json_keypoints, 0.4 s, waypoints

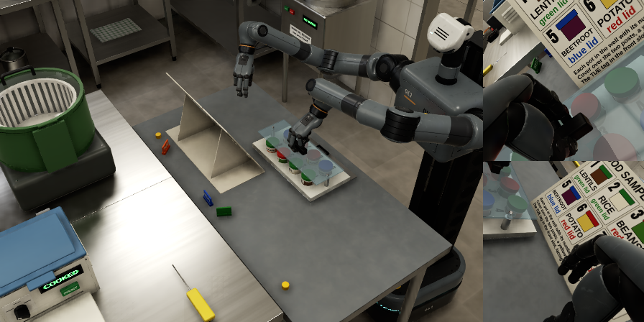R 522 -530 139, 0 0 -100, 70 71 0, 57, tips 17 9 124, 27 83 124, 6 83 125, -13 40 66. L 482 -183 97, 1 0 -100, -99 -13 -1, 14, tips 17 -32 123, 25 -63 124, 6 -63 124, -14 -43 56. Base. Camera 1240 1019 1349, -29 -67 -68, -90 43 -3
{"right": {"points": [522.7, -529.3, 259.0, 495.2, -557.1, 139.1, 549.4, -502.0, 138.8], "thumb": [16.6, 9.5, 123.7], "index": [26.9, 83.3, 124.4], "middle": [5.6, 83.2, 124.9], "ring": [-13.1, 40.4, 66.4]}, "left": {"points": [481.4, -182.6, 216.8, 465.5, -185.0, 96.6, 499.3, -180.7, 96.9], "thumb": [17.1, -32.0, 123.2], "index": [24.9, -62.7, 124.5], "middle": [5.6, -62.5, 123.8], "ring": [-13.6, -42.8, 56.5]}, "base": [0.0, 0.0, 0.000]}

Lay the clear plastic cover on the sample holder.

{"right": {"points": [522.3, -528.9, 259.3, 494.9, -556.8, 139.5, 549.2, -501.6, 139.2], "thumb": [16.7, 9.0, 123.6], "index": [27.3, 82.9, 124.4], "middle": [5.6, 83.3, 124.9], "ring": [-13.2, 40.4, 66.5]}, "left": {"points": [481.8, -182.5, 210.7, 472.9, -184.0, 90.7, 492.9, -181.5, 90.8], "thumb": [20.1, -56.2, 114.1], "index": [23.9, -48.8, 119.6], "middle": [5.6, -50.9, 119.0], "ring": [-13.5, -42.9, 56.5]}, "base": [-0.1, 0.0, 0.000]}
